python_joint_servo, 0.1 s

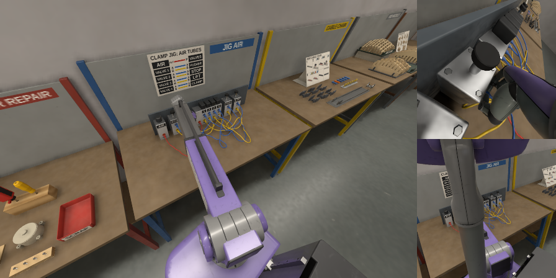R joints 21 87 272 -24 -81 83, 761 -337 93, 7 20 -98, -18 -96 -21, 0, tips 19 38 104, 19 59 105, 7 33 70, -8 29 64, -17 31 56. Torso joints 708. Base. Camera 17 118 838, 51 -45 -73, -66 -75 0
arm.servo_j([0.364, 1.511, 0.272, -0.426, -1.420, 1.451])
arm.gripper.move(0.000)
arm.move_thumb(0.019, 0.038, 0.104)
arm.move_index(0.019, 0.059, 0.105)
arm.move_middle(0.007, 0.033, 0.070)
arm.move_ring(-0.008, 0.029, 0.064)
arm.move_little(-0.017, 0.031, 0.056)
torso.move(0.708)
base.move(0.000, 0.000, 0.000)

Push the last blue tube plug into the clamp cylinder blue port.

arm.servo_j([0.364, 1.511, 0.271, -0.426, -1.420, 1.452])
arm.move_thumb(0.020, 0.043, 0.101)
arm.move_index(0.020, 0.054, 0.104)
arm.move_middle(0.007, 0.032, 0.070)
arm.move_ring(-0.008, 0.029, 0.062)
arm.move_little(-0.017, 0.031, 0.058)
